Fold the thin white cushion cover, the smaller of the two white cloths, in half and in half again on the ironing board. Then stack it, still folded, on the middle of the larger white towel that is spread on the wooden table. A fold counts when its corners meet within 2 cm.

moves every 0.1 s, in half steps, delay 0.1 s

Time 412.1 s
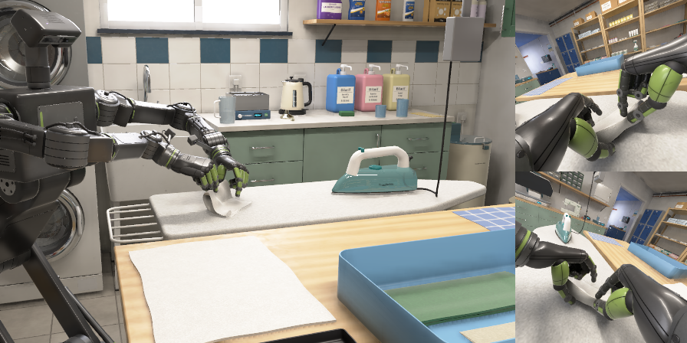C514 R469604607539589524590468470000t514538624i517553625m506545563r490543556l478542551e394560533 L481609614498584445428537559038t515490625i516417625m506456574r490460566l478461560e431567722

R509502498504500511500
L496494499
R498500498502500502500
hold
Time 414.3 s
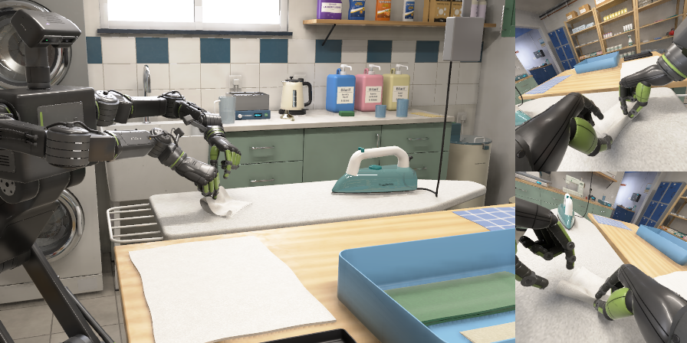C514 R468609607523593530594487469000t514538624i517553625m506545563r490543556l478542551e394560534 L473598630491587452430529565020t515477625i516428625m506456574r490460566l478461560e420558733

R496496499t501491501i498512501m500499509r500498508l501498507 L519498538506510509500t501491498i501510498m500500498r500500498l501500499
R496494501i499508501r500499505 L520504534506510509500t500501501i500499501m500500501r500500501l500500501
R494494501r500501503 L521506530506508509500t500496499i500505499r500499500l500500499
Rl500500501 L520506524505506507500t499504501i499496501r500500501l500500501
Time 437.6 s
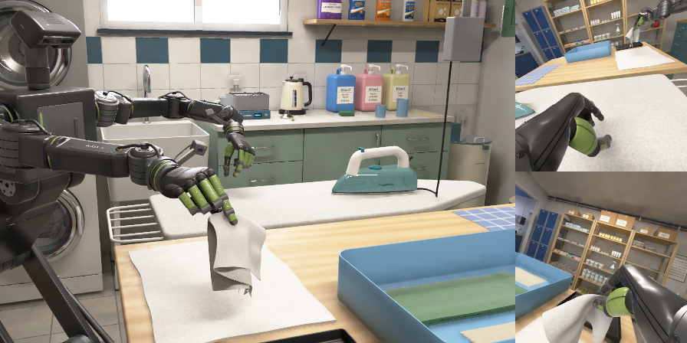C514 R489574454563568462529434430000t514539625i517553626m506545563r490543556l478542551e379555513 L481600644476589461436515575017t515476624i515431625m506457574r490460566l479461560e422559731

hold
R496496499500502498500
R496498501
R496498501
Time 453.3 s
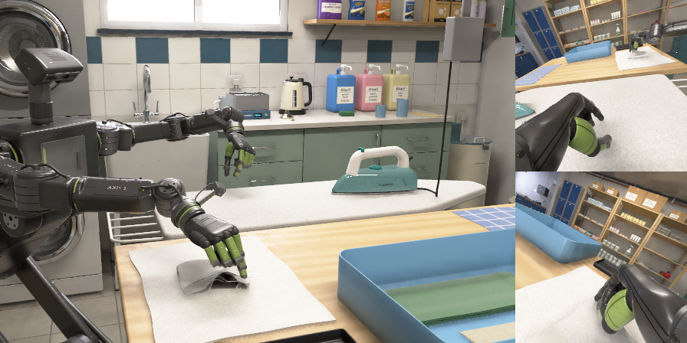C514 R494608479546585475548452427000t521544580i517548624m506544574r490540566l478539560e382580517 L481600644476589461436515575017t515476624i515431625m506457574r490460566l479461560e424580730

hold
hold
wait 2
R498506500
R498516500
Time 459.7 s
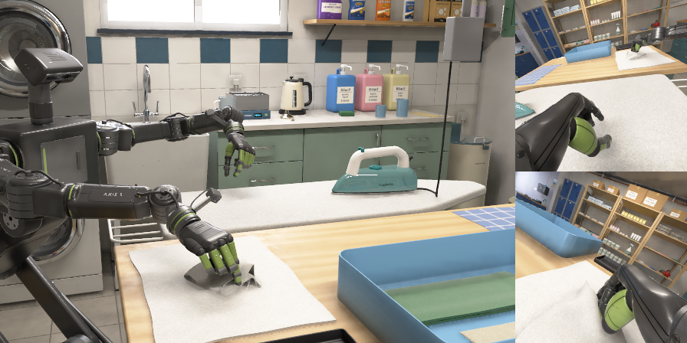C514 R492613480546585475548453426000t521544580i517548624m506544574r490540566l478539560e380582514 L481600644476589461436515575017t515476624i515431625m506457574r490460566l479461560e424580730

R518498503
R516496503
R512490502
R506480501
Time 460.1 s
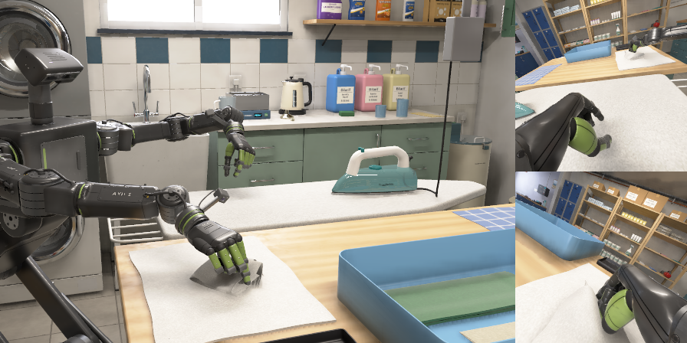C514 R496612481546585475548452427000t521544580i517548624m506544574r490540566l478539560e384583519 L481600644476589461436515575017t515476624i515431625m506457574r490460566l479461560e424580730

R496468501
R487460506
R475456505502500502500e480472476 Le502500500
R466456506506502503500
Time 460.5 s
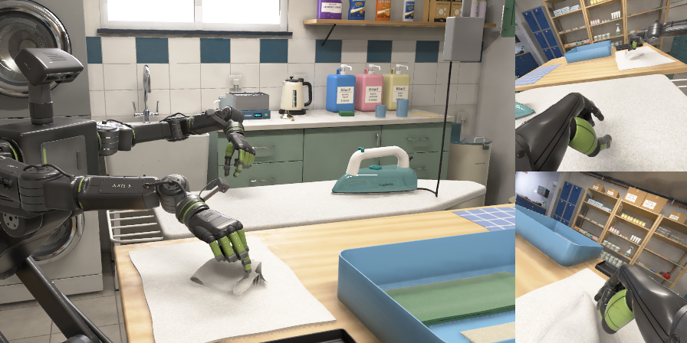C514 R495606481546585475548452427000t521544580i517548624m506544574r490540566l478539560e384580519 L481600644476589461436515575017t515476624i515431625m506457574r490460566l479461560e424580730

R462464505509502506500
R463474503511502506500
R475486501507502505500
hold
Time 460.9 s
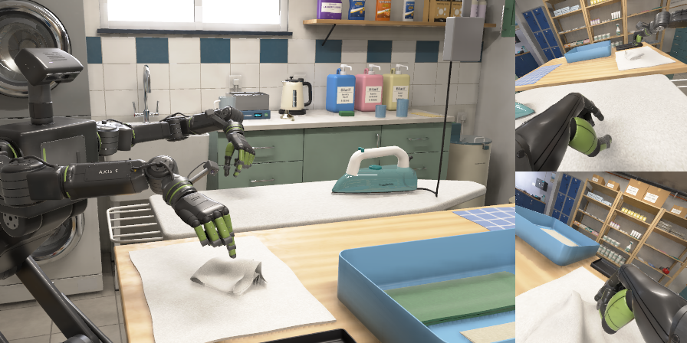C514 R488599482543588479548458423000t521544580i517548624m506544574r490540566l478539560e378575513 L481600644476589461436515575017t515476624i515431625m506457574r490460566l479461560e424580730

R498498502502500500500
hold
R497498495
R502506480498494500500
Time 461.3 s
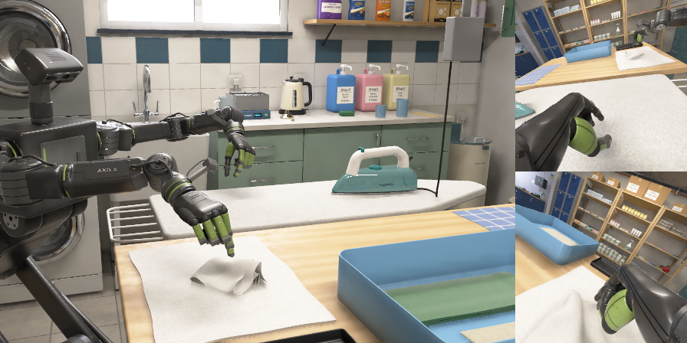C514 R487599483542588480549459423000t521544580i517548624m506544574r490540566l478539560e378574513 L481600644476589461436515575017t515476624i515431625m506457574r490460566l479461560e424580730

R506516467496488497500
R507524463496488497500
R507526465496488497500
R509528475
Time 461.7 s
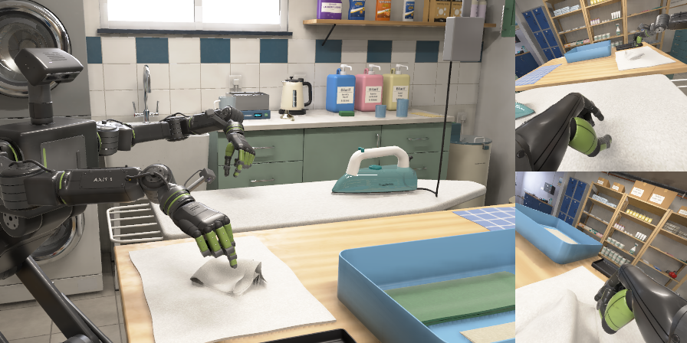C514 R489603476544588481554457427000t521544580i517548624m506544574r490540566l478539560e378577513 L481600644476589461436515575017t515476624i515431625m506457574r490460566l479461560e424580730

R507528485
R505528493
R501522494
R500510498
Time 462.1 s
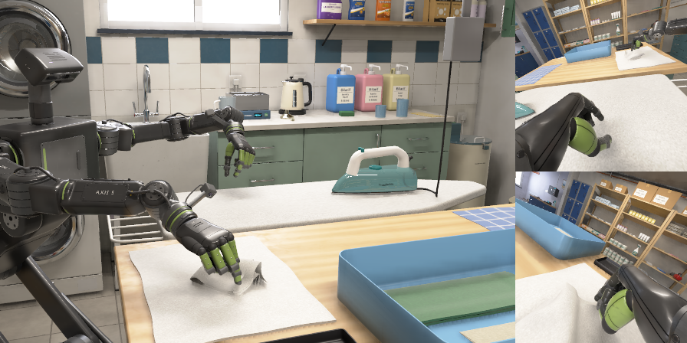C514 R491610473545587481555456429000t521544580i517548624m506544574r490540566l478539560e380580515 L481600644476589461436515575017t515476624i515431625m506457574r490460566l479461560e424580730

R498502500
hold
hold
R496506501
R494512501
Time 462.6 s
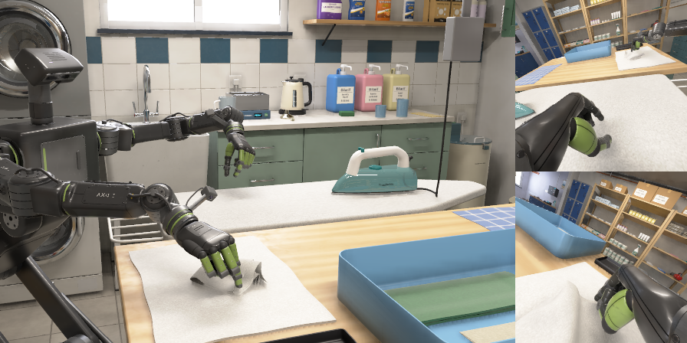C514 R492611473545587481555456429000t521544580i517548624m506544574r490540566l478539560e381581515 L481600644476589461436515575017t515476624i515431625m506457574r490460566l479461560e424580730

R494510501
hold
hold
hold
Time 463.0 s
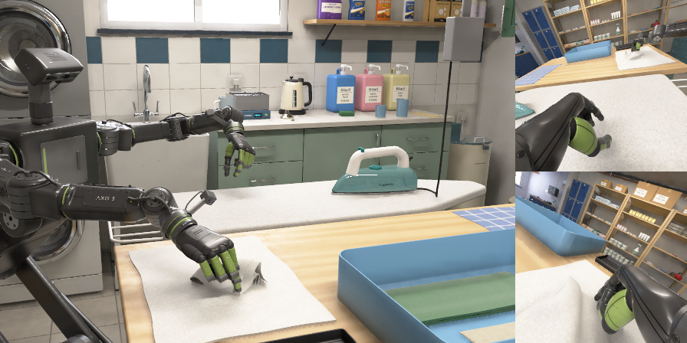C514 R491613473545587481555456429000t521544580i517548624m506544574r490540566l478539560e380582515 L481600644476589461436515575017t515476624i515431625m506457574r490460566l479461560e424580730

R498500500
hold
R496500499
hold
hold
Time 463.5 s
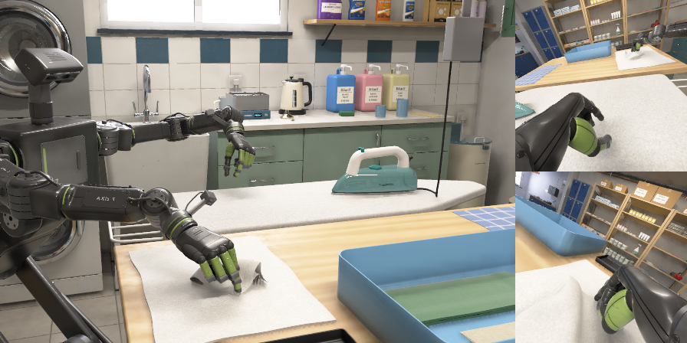C514 R491613473545587481555456429000t521544580i517548624m506544574r490540566l478539560e380583515 L481600644476589461436515575017t515476624i515431625m506457574r490460566l479461560e424580730

R498498500
hold
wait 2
R496500499
R496502499
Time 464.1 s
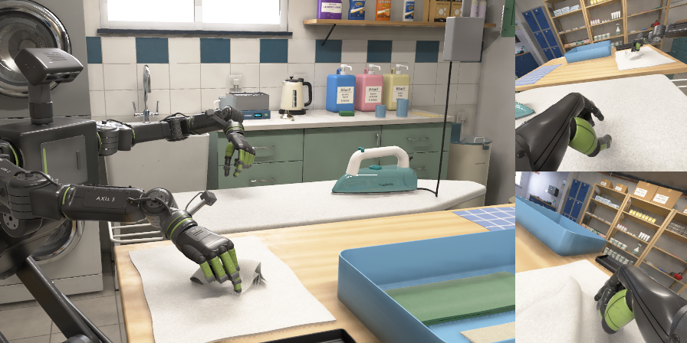C514 R491613473545587481555456429000t521544580i517548624m506544574r490540566l478539560e380583515 L481600644476589461436515575017t515476624i515431625m506457574r490460566l479461560e424580730

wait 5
R498500500
hold
hold
R496500499
hold
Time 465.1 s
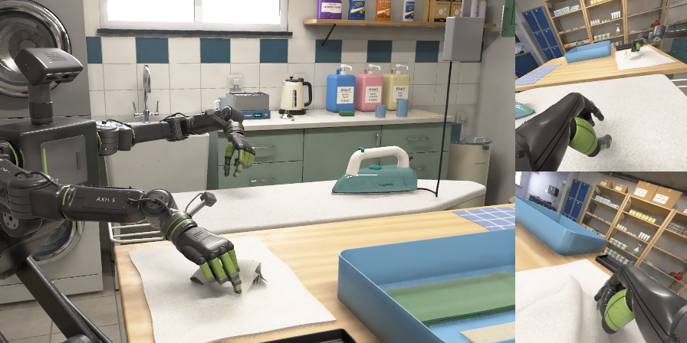C514 R491614473545587481555456429000t521544580i517548624m506544574r490540566l478539560e380583515 L481600644476589461436515575017t515476624i515431625m506457574r490460566l479461560e424580730

hold
R498502500
hold
R496502499
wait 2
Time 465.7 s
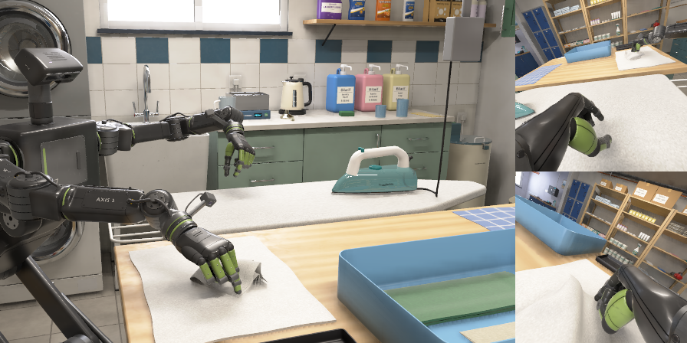C514 R491614473545587481555456429000t521544580i517548625m506544574r490540566l478539560e380583515 L481600644476589461436515575017t515476624i515431625m506457574r490460566l479461560e424580730

R494502497
R491502494
R487502491
R486500489
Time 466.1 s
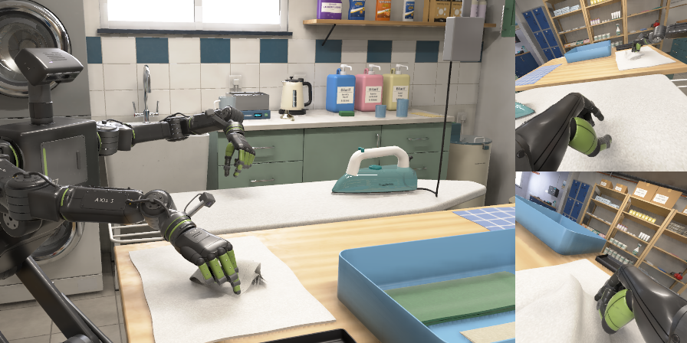C514 R490614473545587481555456429000t521544580i517548625m506544574r490540566l478539560e379583514 L481600644476589461436515575017t515476624i515431625m506457574r490460566l479461560e424580730

R484500487
R484500489e486492489
R483500491e484494489
R483500491
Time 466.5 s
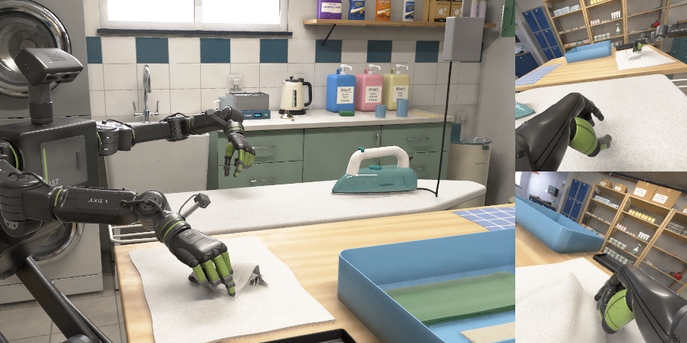C514 R488614471545587481555456429000t521544580i517548625m506544574r490540566l478539560e377583512 L481600644476589461436515575017t515476624i515431625m506457574r490460566l479461560e424580730

R483500493
R483500493
R483498495i500499499
R483498495
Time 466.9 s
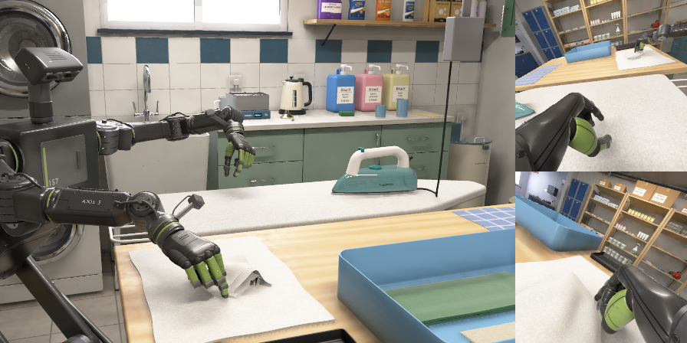C514 R485614470545587481555456429000t521544580i517548625m506544574r490540566l478539560e374582509 L481600644476589461436515575017t515476624i515431625m506457574r490460566l479461560e424580730

R485498495
R486498497
R490498498i500499500
Ri501497499
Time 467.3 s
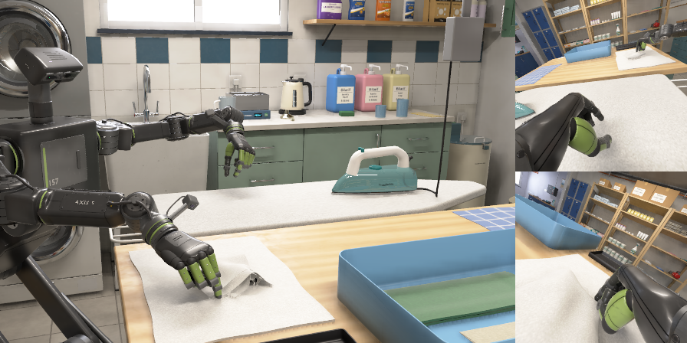C514 R482614469545587481555456429000t521544580i517548624m506544574r490540566l478539560e370583507 L481600644476589461436515575017t515476624i515431625m506457574r490460566l479461560e424580730

Ri501496498
Ri501495498
Ri501495498
Ri501495498
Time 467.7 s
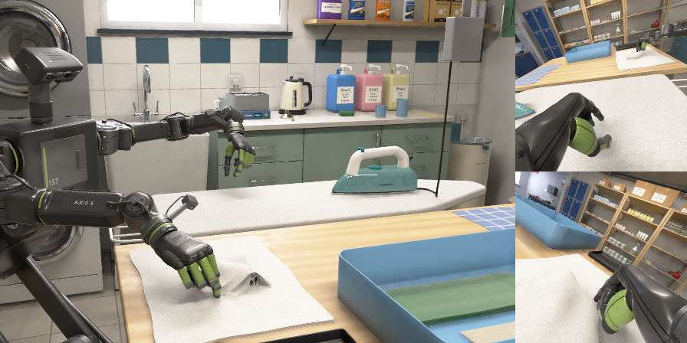C514 R482614469545587481555456429000t521544580i518544623m506544574r490540566l478539560e370583506 L481600644476589461436515575017t515476624i515431625m506457574r490460566l479461560e424580730

R496498499i501495498
R492498498i500496498
R488498500
R484498499i500498499
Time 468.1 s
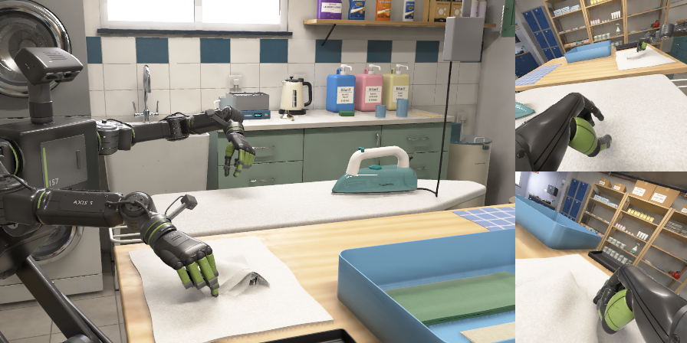C514 R481614469545587481555456429000t521544580i519540621m506544574r490540566l478539560e370583506 L481600644476589461436515575017t515476624i515431625m506457574r490460566l479461560e424580730

R482498501
R482498501
R482498501
R484498501
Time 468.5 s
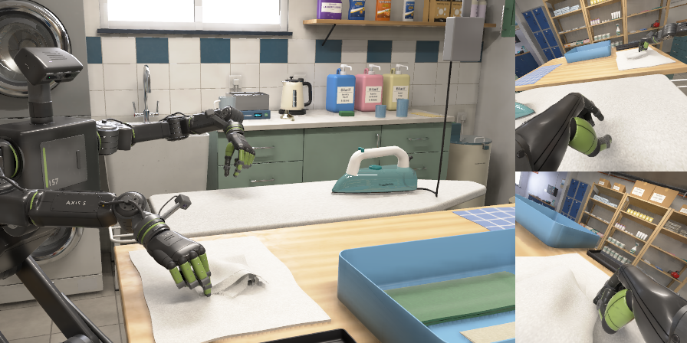C514 R478614469545587481555456429000t521544580i519539620m506544574r490540566l478539560e366583504 L481600644476589461436515575017t515476624i515431625m506457574r490460566l479461560e424580730

R483498503
R483498503
R483498503i499500500
R485498503
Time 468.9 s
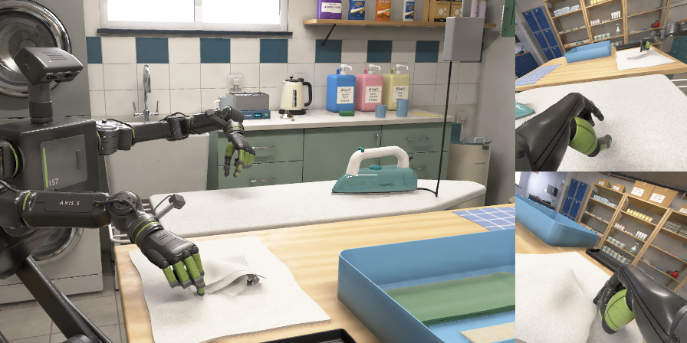C514 R475614469545587481555456429000t521544580i519539620m506544574r490540566l478539560e363583502 L481600644476589461436515575017t515476624i515431625m506457574r490460566l479461560e424580730

R489498504i500501500
R492498500
hold
R498498500
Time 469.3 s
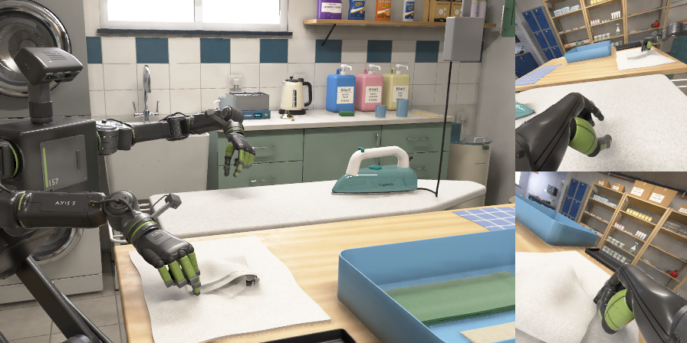C514 R473614470545587481555456429000t521544580i519540621m506544574r490540566l478539560e360583500 L481600644476589461436515575017t515476624i515431625m506457574r490460566l479461560e424580730

Ri500499500
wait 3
R500498500
hold
hold
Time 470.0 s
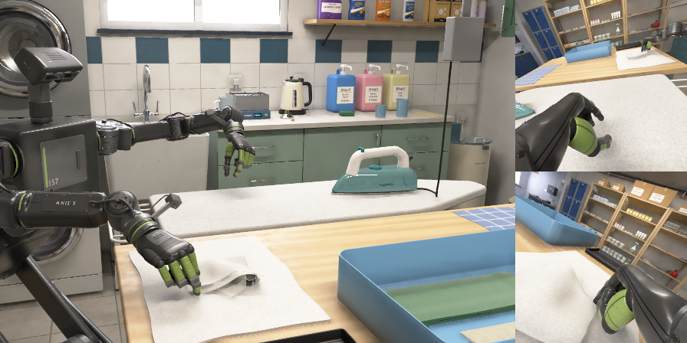C514 R473614470545587481555456429000t521544580i519539621m506544574r490540566l478539560e361583501 L481600644476589461436515575017t515476624i515431625m506457574r490460566l479461560e424580730

hold
R498490502
R496482501
R494470499502502500500i499504502e502480498
R493458497504504501500i498507503
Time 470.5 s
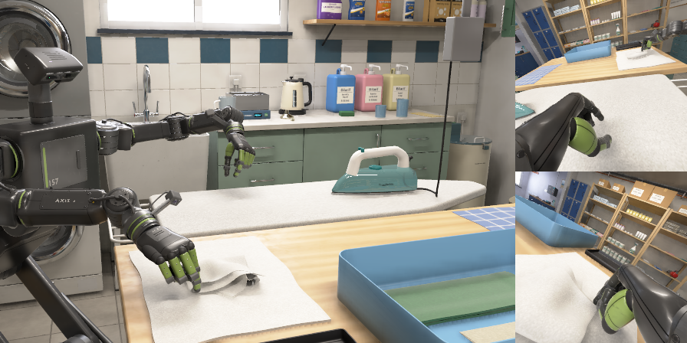C514 R473612470545587481555456429000t521544580i519539621m506544574r490540566l478539560e360583501 L481600644476589461436515575017t515476624i515431625m506457574r490460566l479461560e424580730

R489444496506508503500i499508503
R486434497509512506500i499505502
R485438501511512508500
R485448505511512508500
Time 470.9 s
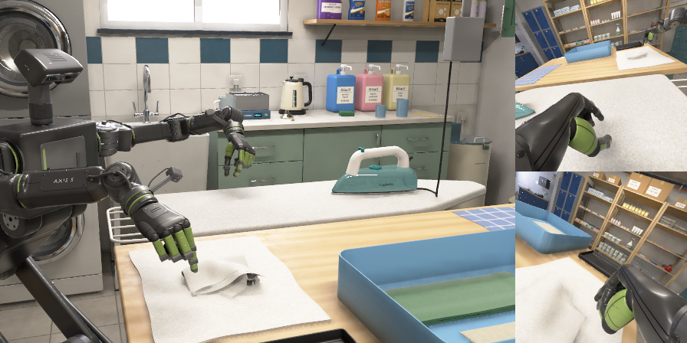C514 R471600470541590483551462423000t521544580i517548624m506544574r490540566l478539560e361576501 L481600644476589461436515575017t515476624i515431625m506457574r490460566l479461560e424581730

R487458506511510506500
R490468508509508506500
R493482505506506503500
R496492501
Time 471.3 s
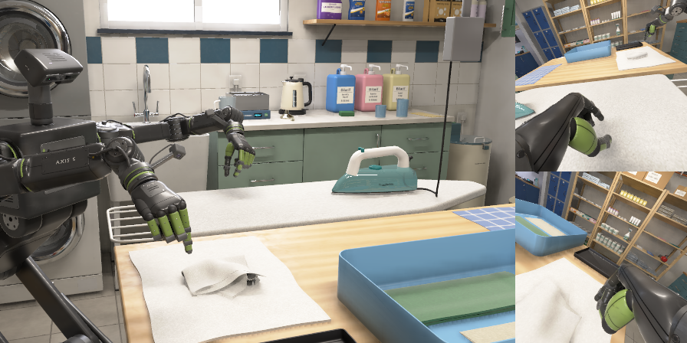C514 R469592471536592487547470417000t521544580i517548624m506544574r490540566l478539560e364571503 L481600644476589461436515575017t515476624i515431625m506457574r490460566l479461560e424581730

hold
hold
R519512497496498497500
R540526495494494497500e533508519
R549534497493492495500
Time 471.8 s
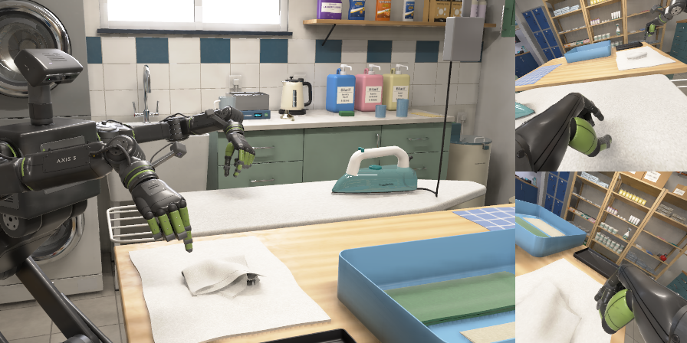C514 R470593471537592486547469417000t521544580i517548624m506544574r490540566l478539560e365571503 L481600644476589461436515575017t515476624i515431625m506457574r490460566l479461560e424581730

R547532499491492492500
R540536502493492493500
R535532501493492493500
R526528501495494493500
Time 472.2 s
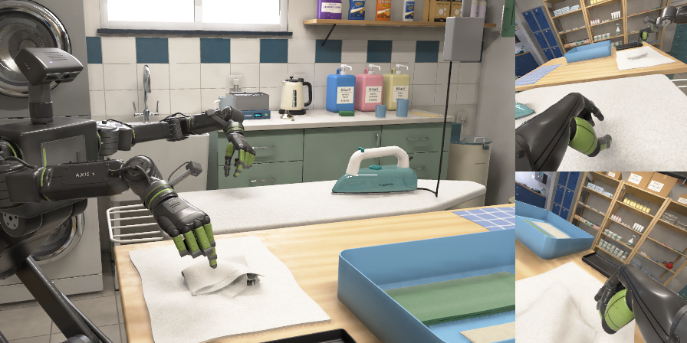C514 R481601471541590484551463422000t521544580i517548624m506544574r490540566l478539560e372575508 L481600644476589461436515575017t515476624i515431625m506457574r490460566l479461560e424580730

R518520503497494493500
R508510502
hold
hold
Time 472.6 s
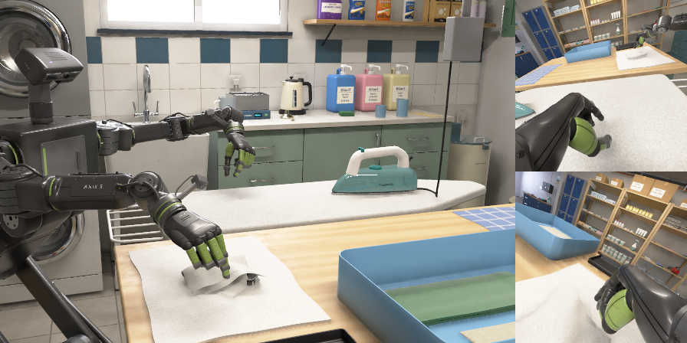C514 R486605471545588484552460425000t521544580i517548624m506544574r490540566l478539560e375578510 L481600644476589461436515575017t515476624i515431625m506457574r490460566l479461560e424580730

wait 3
R496498497
hold
hold
R496498499498500500500
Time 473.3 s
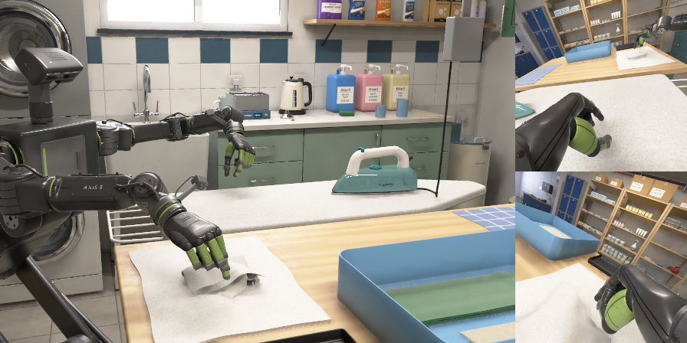C514 R486606471545588484552460425000t521544580i517548624m506544574r490540566l478539560e375578510 L481600644476589461436515575017t515476624i515431625m506457574r490460566l479461560e424580730

hold
R498500500500500500500
R503512505
R506524509
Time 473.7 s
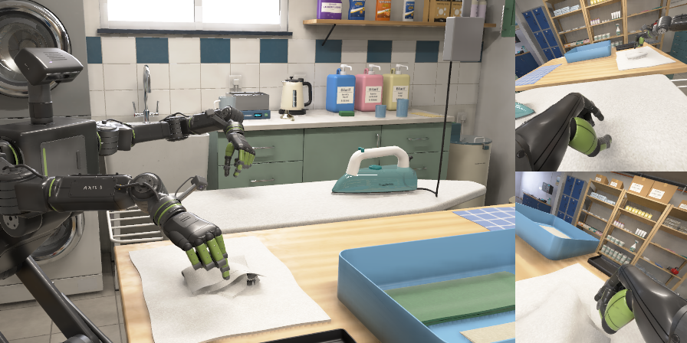C514 R486606471545588483552459425000t521544580i517548624m506544574r490540566l478539560e375579510 L481600644476589461436515575017t515476624i515431625m506457574r490460566l479461560e424580730

R504528509
R501524506
R499518504
R498512502
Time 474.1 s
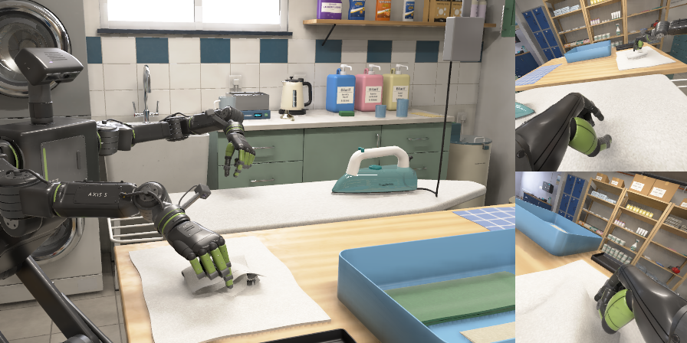C514 R487611473545588484552459425000t521544580i517548624m506544574r490540566l478539560e376581511 L481600644476589461436515575017t515476624i515431625m506457574r490460566l479461560e424580730

R498506500
R498504500
hold
R496500499
